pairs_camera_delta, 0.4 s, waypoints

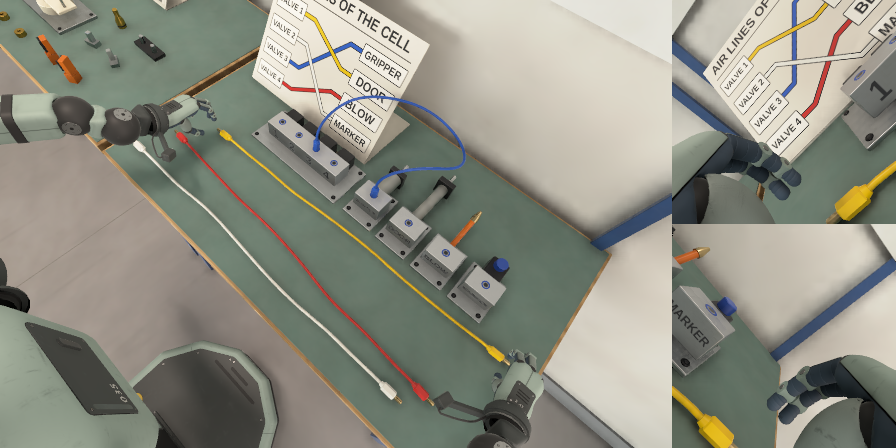R 307 259 648, 25 11 96, 64 -76 -8, 31, tips 13 18 105, 20 61 105, 5 61 105, -8 33 55. L -310 -237 857, 23 13 96, -55 83 2, 30, tips 13 -18 105, 20 -61 105, 6 -61 105, -8 -34 56. Base. Camera 738, 7 -45 -89

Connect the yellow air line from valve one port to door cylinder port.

R: position x=+12 y=-16 z=+42 rotation rx=-23.0 ry=-13.1 rz=+3.3 grip=-1 thumb thumb_x=+0 thumb_y=+0 thumb_z=+0 index index_x=+0 index_y=+1 index_z=+0 middle middle_x=+0 middle_y=+0 middle_z=+0 ring ring_x=+0 ring_y=+0 ring_z=+0 | L: position x=+31 y=-1 z=+36 rotation rx=-14.2 ry=-18.9 rz=+11.9 grip=+1 thumb thumb_x=+0 thumb_y=+1 thumb_z=+0 index index_x=+0 index_y=+0 index_z=-1 middle middle_x=+0 middle_y=-1 middle_z=+1 ring ring_x=+0 ring_y=+0 ring_z=+0 | base forward=+0 left=+0 turn_left=+0.0
